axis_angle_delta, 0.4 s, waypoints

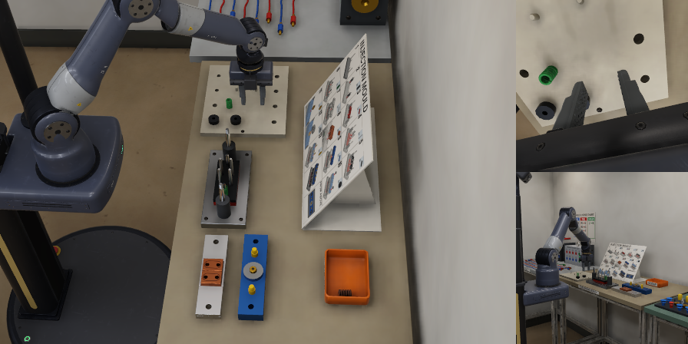R 514 244 66, 0 0 -100, 100 2 0, 40. Base. Camera 698 -1220 1523, -8 64 -77, 100 8 -4

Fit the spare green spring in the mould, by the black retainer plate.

position: -4.6 1.4 2.1; gripper: 4.4
base: 0.0 0.0 0.0
